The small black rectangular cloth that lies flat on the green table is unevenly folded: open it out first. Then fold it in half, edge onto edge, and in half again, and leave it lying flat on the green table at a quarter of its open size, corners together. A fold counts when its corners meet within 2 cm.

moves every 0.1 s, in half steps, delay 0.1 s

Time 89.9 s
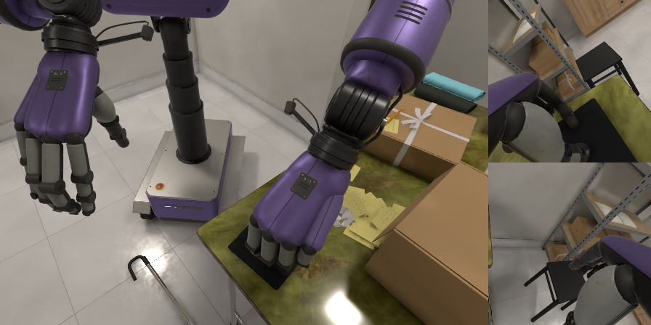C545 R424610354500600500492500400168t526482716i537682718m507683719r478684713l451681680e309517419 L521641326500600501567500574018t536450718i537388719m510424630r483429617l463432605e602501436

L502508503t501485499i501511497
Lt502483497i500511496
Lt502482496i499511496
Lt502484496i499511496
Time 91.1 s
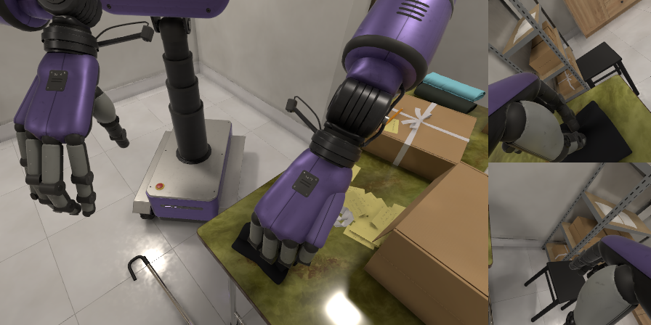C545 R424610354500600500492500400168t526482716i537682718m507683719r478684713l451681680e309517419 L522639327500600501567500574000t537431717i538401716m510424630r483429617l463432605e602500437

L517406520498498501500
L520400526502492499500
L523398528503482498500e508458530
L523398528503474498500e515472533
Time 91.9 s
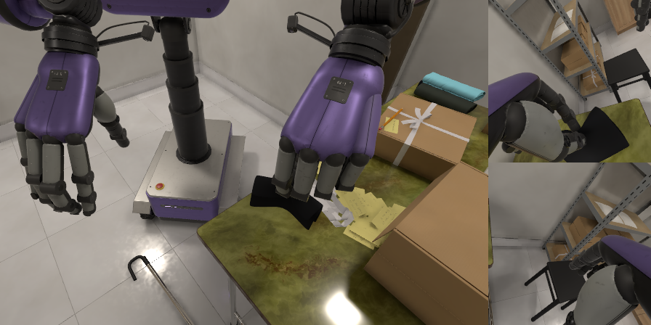C545 R425610354500600500492500400168t526482716i537682718m507683719r478684713l451681680e309516419 L529600337498600497544504590000t537431717i538401716m510424630r483429617l463432605e616484461

L485440523506466494500e449438477
L482446520506466494500
L480448521504466495500
L475450521504466495500
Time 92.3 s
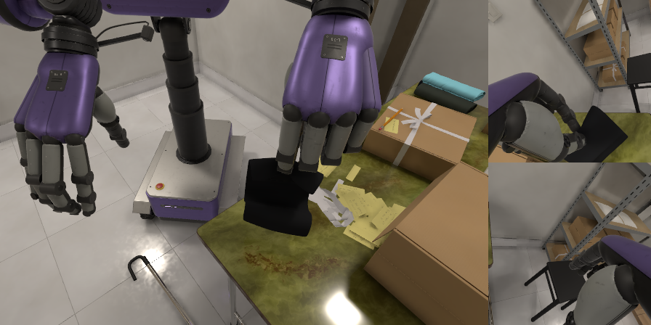C545 R424610354500600500492500400168t526482716i537682718m507683719r478684713l451681680e309517419 L526587342498600498518502598000t536431717i538401716m510424630r483429617l463432605e612472466

L474456520504466495500
L475464517504466495500
L473472521505466497500e438470450
L469476523503466498500e449492444
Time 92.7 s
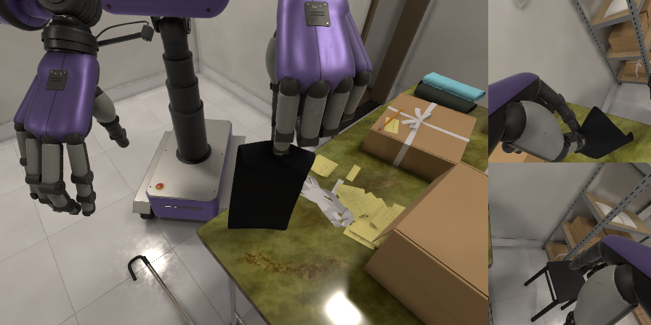C545 R424610354500600500492500400168t526482716i537682718m507683719r478684713l451681680e309516419 L521579345499600498491502600000t536431717i538401716m510424630r483429617l463432605e603461465

L468484524503466498500e448500435
L463490524503466498500e445502430
L460494523503466498500e441506428
L463498524503468498500e440512426
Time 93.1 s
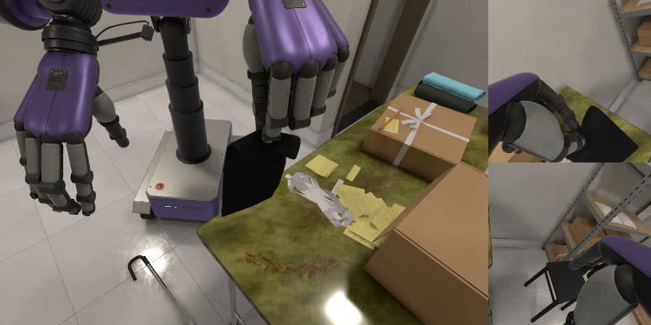C545 R424610354500600500492500400168t526482716i537682718m507683719r478684713l451681680e309516419 L513575350499600497464502593000t536431717i538401716m510424630r483429617l463432605e597459458

L466502525504468500500e443518427
L468500521504470500500e447524429
L475500517504478500500e456526440
L483500510504486500500e467524452
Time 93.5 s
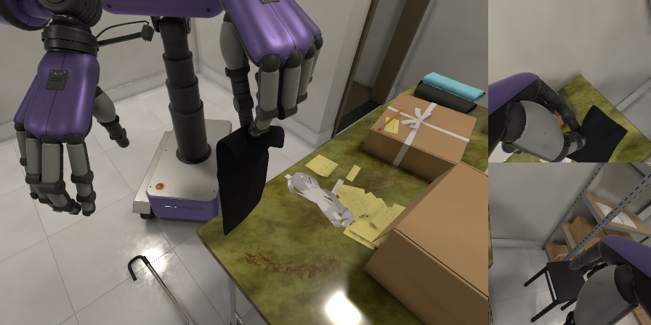C545 R424610354500600500492500400168t526482716i537682718m507683719r478684713l451681680e309516419 L507576354500600497443502582000t536431717i538401716m510424630r483429617l463432605e588460448

L491498505e478520467
L498498504e486516476
hold
hold
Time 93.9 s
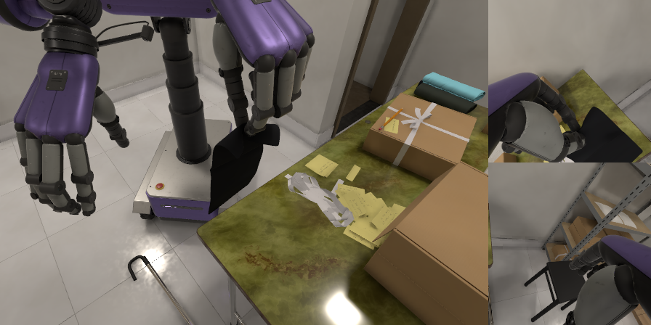C545 R424610354500600500492500400168t526482716i537682718m507683719r478684713l451681680e309517419 L505576355500600499439501580000t536431717i538401715m510424630r483429617l463432605e585462444

hold
L506510494e497534472
L512522486e508558463
L525544471e506562459
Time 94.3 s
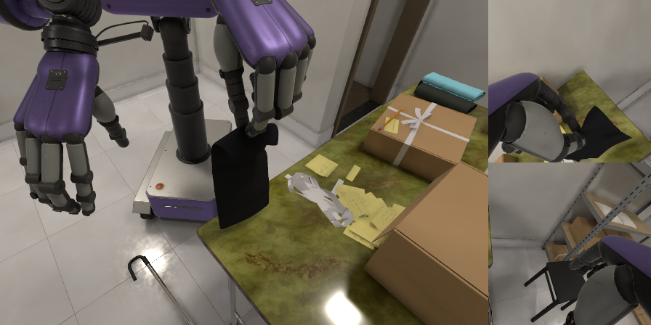C545 R424610354500600500492500400168t526482716i537682718m507683719r478684713l451681680e309517419 L506577354501600499440501580000t536431717i538401716m510424630r483429617l463432605e587464443

L534558459e502554464
L536564455e499550466
L538564454e497550467
L539560452e494548466
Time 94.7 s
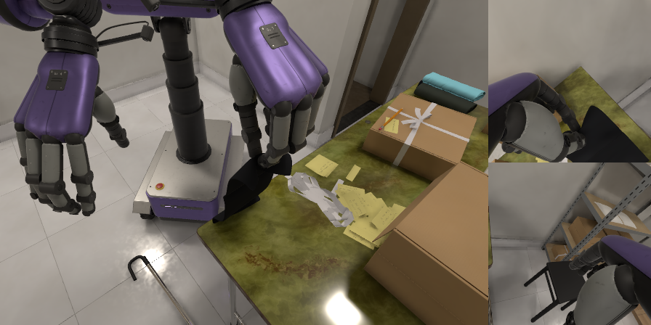C545 R424610354500600500492500400168t526482716i537682718m507683719r478684713l451681680e309517419 L513590345500600501440499580000t536431717i538401715m510424630r483429617l463432605e590474439

L541560451e495548468
L541560451e488542468
L539560452e481534467
L541558451
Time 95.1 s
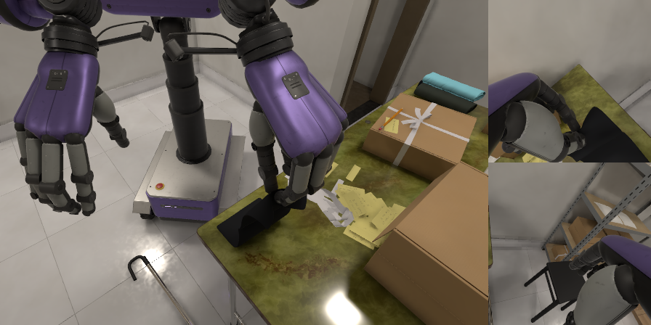C545 R425610354500600500492500400168t526482716i537682718m507683719r478684713l451681680e309517419 L521603334500600502440499580000t536431717i538402715m510424630r483429617l463432605e590481435

L541558451
L541560451
L539560452
L539560452
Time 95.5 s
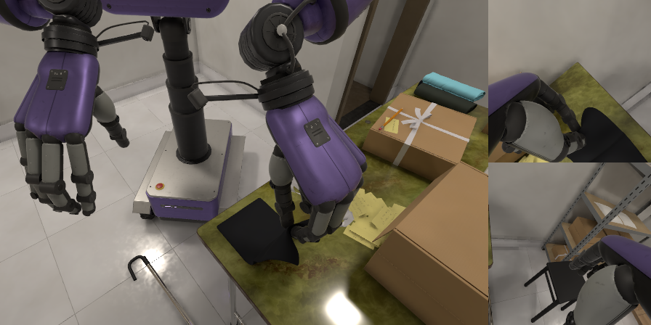C545 R425610354500600500492500400168t526482716i537682718m507683719r478684713l451681680e309517419 L530617323500600502440498580000t536431717i538402715m510424630r483429617l463432605e589488431

L539558452
L540556453
L535552456
L526540469
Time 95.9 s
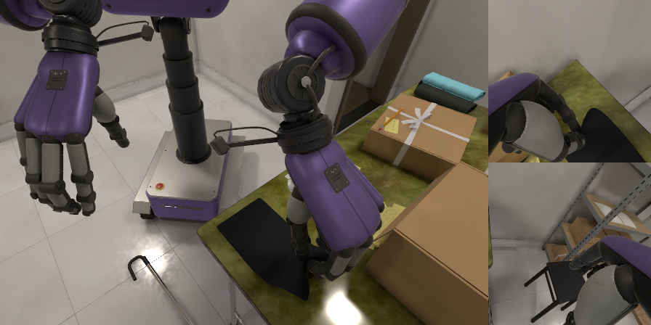C545 R424610354500600500492500400168t526482716i537682718m507683719r478684713l451681680e309517419 L538630312500600503440498580000t536431717i538402715m510424630r483429617l463432605e587496426

L517522481
L509506492
hold
L499498503
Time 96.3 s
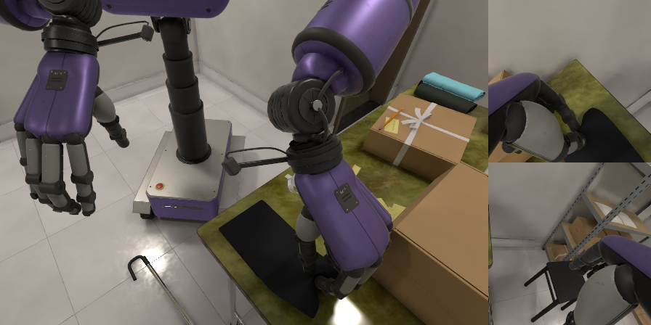C545 R424610354500600500492500400168t526482716i537682718m507683719r478684713l451681680e309517419 L541635308500600501440499580000t537431717i538402715m510424630r483429617l463432605e587500424

hold
Lt500508501i498500501
Lt501510500i499489503
Lt501511500i499490503
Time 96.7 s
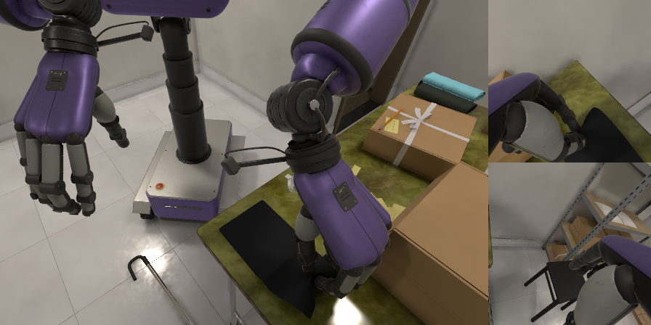C545 R424610354500600500492500400168t526482716i537682718m507683719r478684713l451681680e309517419 L541635308500600499440500580000t536434718i537402716m510424630r483429617l463432605e587500424

Lt500512501i500491502
Lt499513501i500492501
hold
Lt499505500
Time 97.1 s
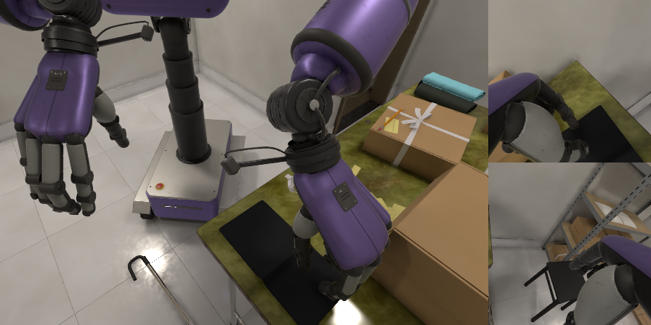C545 R424610354500600500492500400168t526482716i537682718m507683719r478684713l451681680e309517419 L541635308500600499440500580017t536450718i537388719m510424630r483429617l463432605e587500424

hold
hold
hold
hold
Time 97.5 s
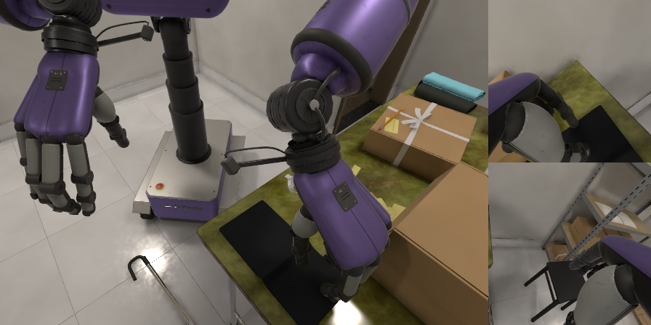C545 R424610354500600500492500400168t526482716i537682718m507683719r478684713l451681680e309517419 L541635308500600499440500580021t536452718i537385719m510424630r483429617l463432605e587500424

L501482502
L501462502
L496436509
L485426523e490482499
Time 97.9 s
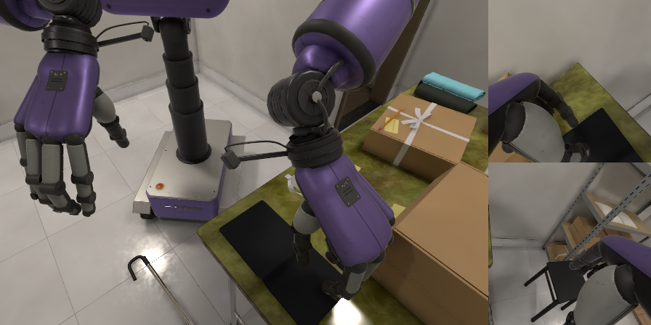C545 R424610354500600500492500400168t526482716i537682718m507683719r478684713l451681680e309517419 L541630307500600499440501580022t536452718i537385719m510424630r483429617l463432605e587498425

L467444547e489486497
L452474568e483490491
L442494578e477494485
L441498581e474496483
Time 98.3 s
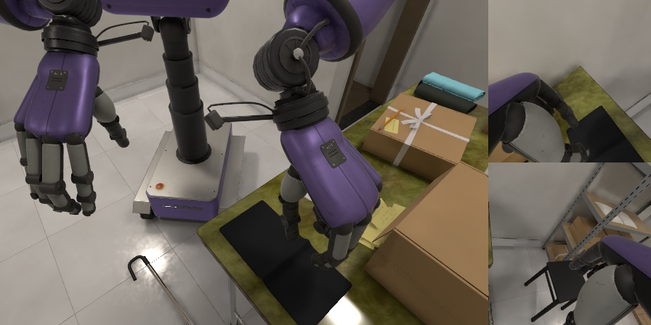C545 R424610354500600500492500400168t526482716i537682718m507683719r478684713l451681680e309516419 L533620318500600497440502580022t536452718i537385719m510424630r483429617l463432605e590491430

L441496581e470496481
L441496581e469498479
L444496575
L450498569
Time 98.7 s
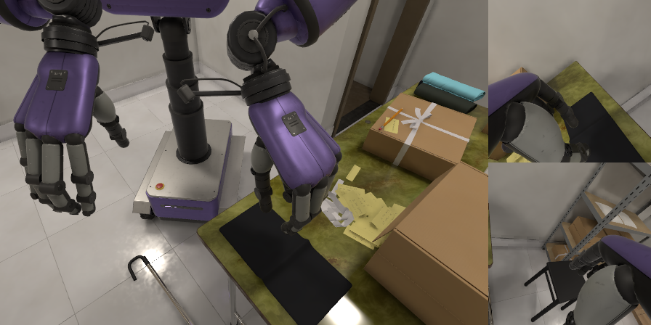C545 R424610354500600500492500400168t526482716i537682718m507683719r478684713l451681680e309516419 L521619334500600496439503580022t536452718i537385719m510424630r483429617l463432605e589488430

L465498551
L478500534
hold
L497502506
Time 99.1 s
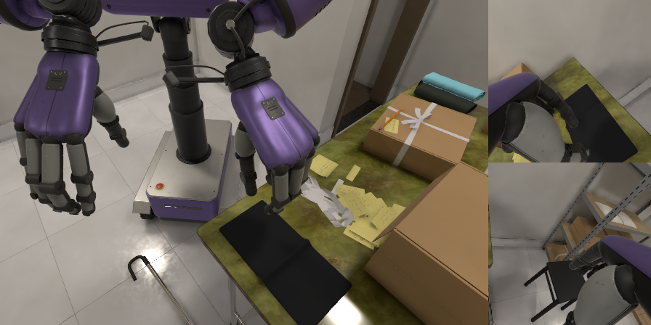C545 R424610354500600500492500400168t526482716i537682718m507683719r478684713l451681680e309517419 L514618344500600497440502580022t536452718i537385719m510424630r483429617l463432605e586485429

hold
hold
hold
hold
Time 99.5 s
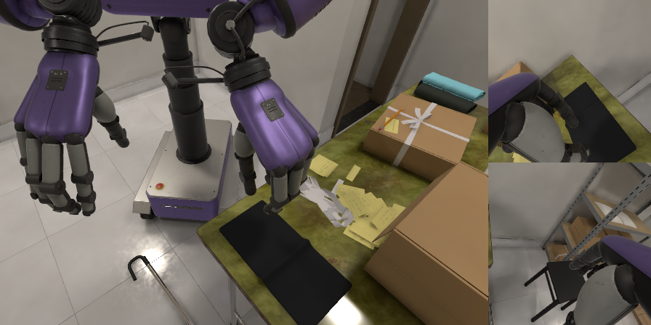C545 R424610354500600500492500400168t526482716i537682718m507683719r478684713l451681680e309517419 L514619344500600499440501580022t536452718i537385719m510424630r483429617l463432605e586485429

L495510503500498500500
L489528504
L481554507500494500500
L479570508500492500500
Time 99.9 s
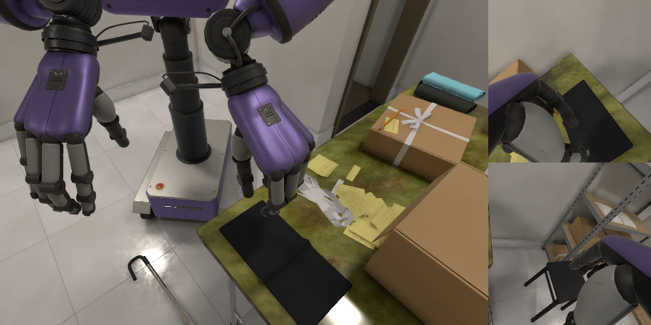C545 R424610354500600500492500400168t526482716i537682718m507683719r478684713l451681680e309517419 L512623344500600500439500579022t536452718i537385719m510424630r483429617l463432605e584487427

L483574507
L491564505e470552464
L499540503e484542477
L502522503e488530484
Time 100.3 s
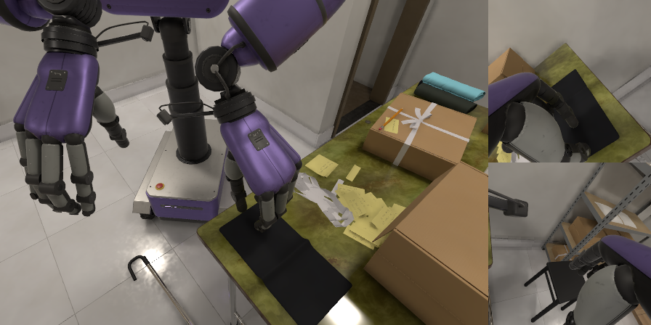C545 R424610354500600500492500400168t526482716i537682718m507683719r478684713l451681680e309517419 L509638345501600501436500577022t536452718i537385719m510424630r483429617l463432605e577494420

L501512502e490522487
L499512503e486526485
L499512503e485520486
L502508503e486516488
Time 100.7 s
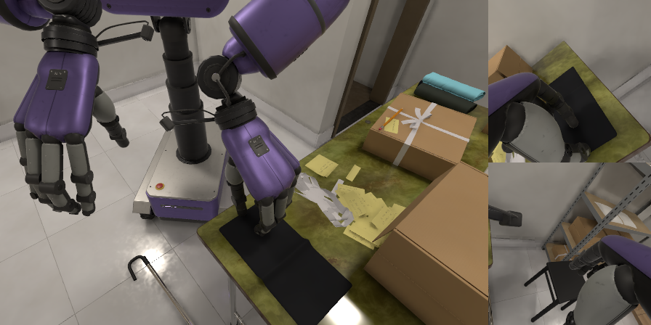C545 R424610354500600500492500400168t526482716i537682718m507683719r478684713l451681680e309516419 L509641345500600500436500577021t535452718i537385719m510424630r483429617l463432605e577497419

Le486520488
L502506503
L502506503499500498500
hold
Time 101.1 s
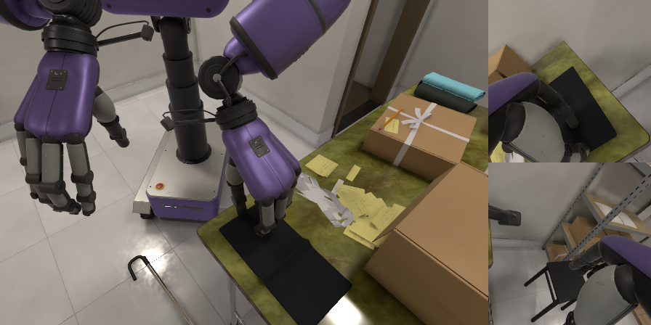C545 R424610354500600500492500400168t526482716i537682718m507683719r478684713l451681680e309516419 L509641345499600500436500577021t535452718i537385719m510424630r483429617l463432605e577498419

Lt501489500i500505500
Lt501487500i501511497
Lt501486499i501511497
Lt501484497i500511496
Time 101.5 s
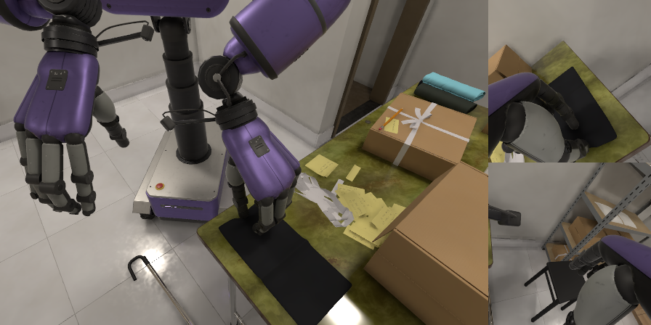C545 R424610354500600500492500400168t526482716i537682718m507683719r478684713l451681680e309517419 L509641345499600500436500577008t536443718i538393717m510424630r483429617l463432605e577498419

Lt502483496i500511496
Lt502484497i499511496
Lt501489498i499511496
Lt501491498i499510496
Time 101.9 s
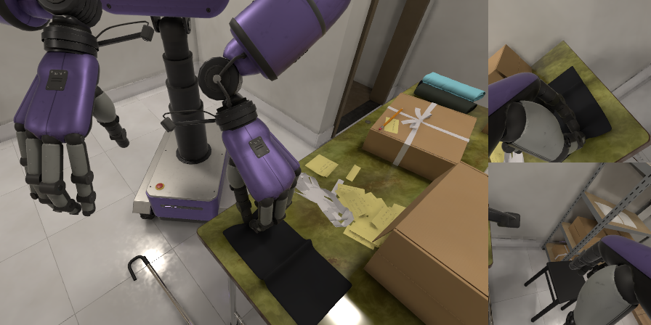C545 R424610354500600500492500400168t526482716i537682718m507683719r478684713l451681680e309517419 L509642345500600500436500577000t538427716i538403714m510424630r483429617l463432605e577498419

Li499510495
hold
hold
L499488503
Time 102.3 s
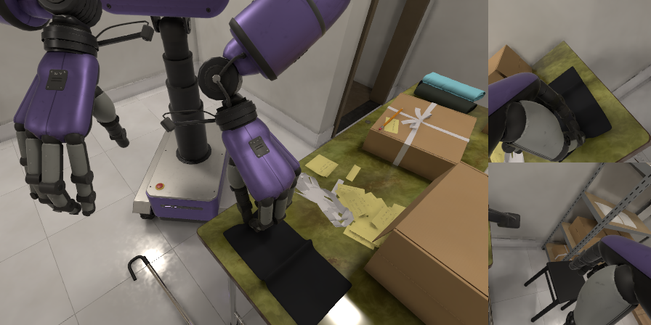C545 R424610354500600500492500400168t526482716i537682718m507683719r478684713l451681680e309516419 L509642345500600499436500577000t538426716i537405713m510424630r483429617l463432605e577498419

L499472503
L499456503i499510495
L502448503
L501454502
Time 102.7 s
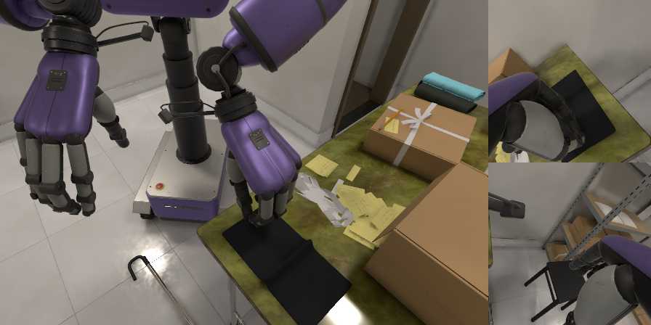C545 R424610354500600500492500400168t526482716i537682718m507683719r478684713l451681680e309517419 L509636345500600499436501577000t538426716i537406713m510424630r483429617l463432605e578495420

L501476502
hold
hold
L499500503
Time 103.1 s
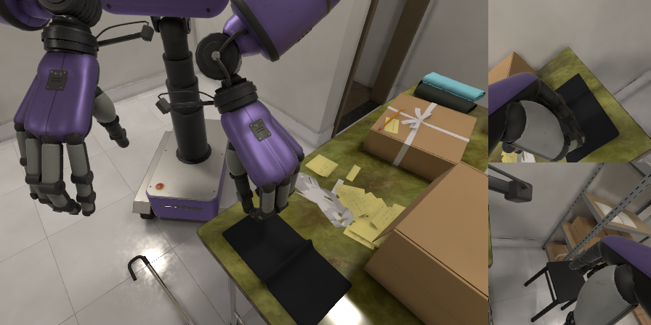C545 R424610354500600500492500400168t526482716i537682718m507683719r478684713l451681680e309516419 L509631345500600500436500577000t538426716i537406712m510424630r483429617l463432605e579491422

hold
R499498503 L499496503
L501490502
L501486502
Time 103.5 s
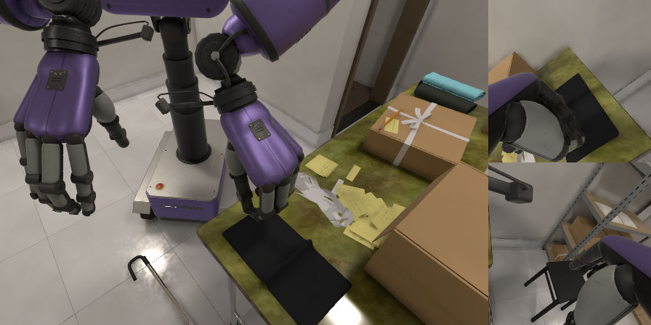C545 R424610354500600500492500400168t526482716i537682718m507683719r478684713l451681680e309516419 L509631345500600500436500577000t538426716i537406712m510424630r483429617l463432605e579491422

L499488503
hold
hold
hold
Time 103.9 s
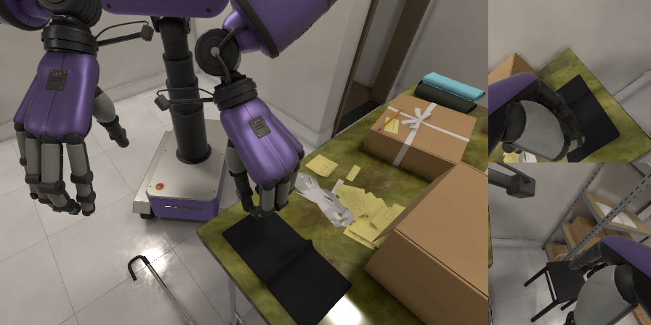C545 R424610354500600500492500400168t526482716i537682718m507683719r478684713l451681680e309516419 L509629345500600500436500577000t538426716i537406712m510424630r483429617l463432605e579490423

hold
Lt500512501i500490504
Li500489504
Lt499513502
Lt498515501i500489503
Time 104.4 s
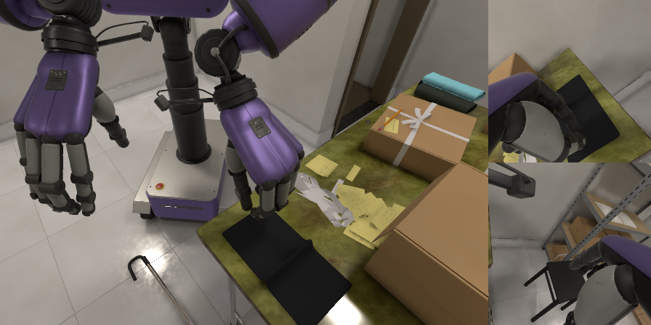C545 R424610354500600500492500400168t526482716i537682718m507683719r478684713l451681680e309517419 L509629345500600500436500577000t538434717i537399715m510424630r483429617l463432605e579490423

Lt498515502i500491503
Lt499512501i500492503
Lt500505500
Lt500501499
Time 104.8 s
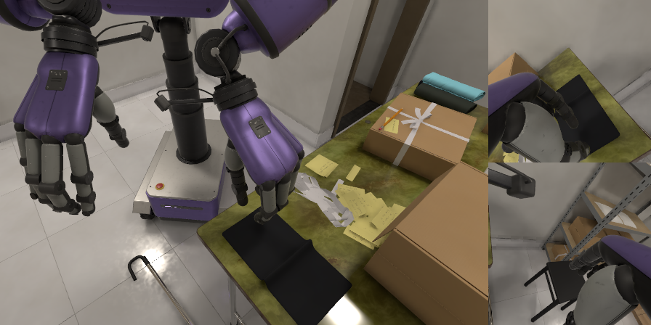C545 R424610354500600500492500400168t526482716i537682718m507683719r478684713l451681680e309517419 L509629345500600500436500577020t536451719i537387719m510424630r483429617l463432605e579490423

hold
hold
hold
L508510493
L515526486
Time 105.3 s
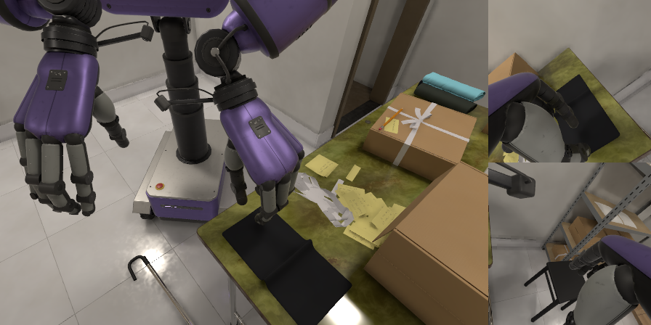C545 R424610354500600500492500400168t526482716i537682718m507683719r478684713l451681680e309517419 L509629345500600500436500577021t536452718i537385720m510424630r483429617l463432605e579490423

L515542486
L511546491
L506538499
L501528502
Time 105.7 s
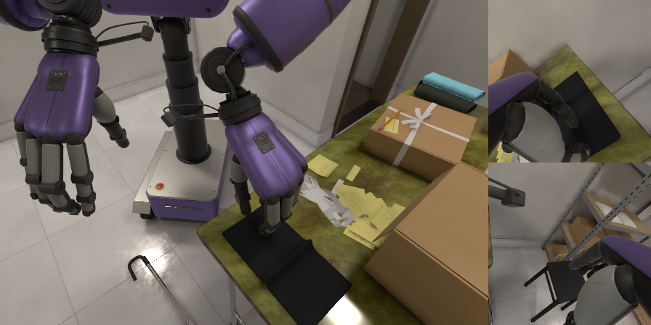C545 R424610354500600500492500400168t526482716i537682718m507683719r478684713l451681680e309517419 L512638342500600501436500577022t536452718i537385720m510424630r483429617l463432605e578495421

L499520503
L499514503
Li500499500
hold
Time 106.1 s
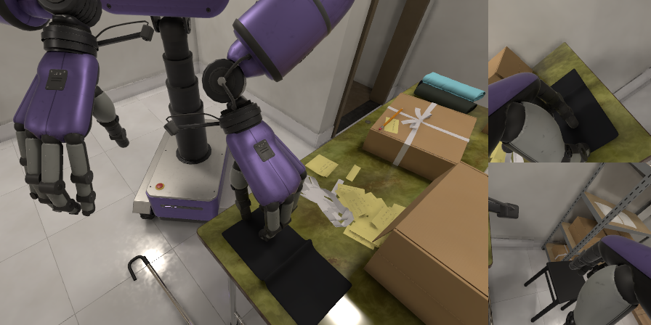C545 R424610354500600500492500400168t526482716i537682718m507683719r478684713l451681680e309516419 L512641342500600499436501577021t535452718i537386720m510424630r483429617l463432605e578497419

hold
hold
Lt501490501i500505500
Lt500492501
Lt501491501i500505500
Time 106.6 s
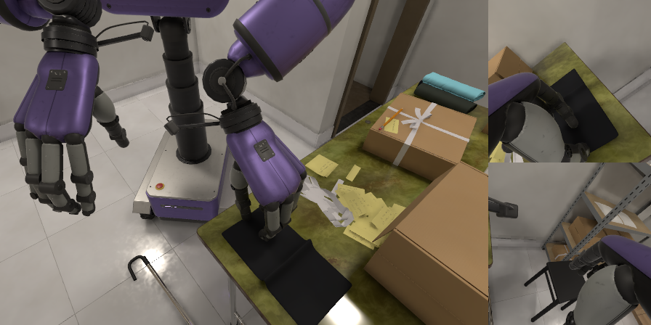C545 R424610354500600500492500400168t526482716i537682718m507683719r478684713l451681680e309517419 L512641342500600499436501577020t535451718i537386719m510424630r483429617l463432605e578497420

L504510502t501491500i500505500
hold
hold
hold
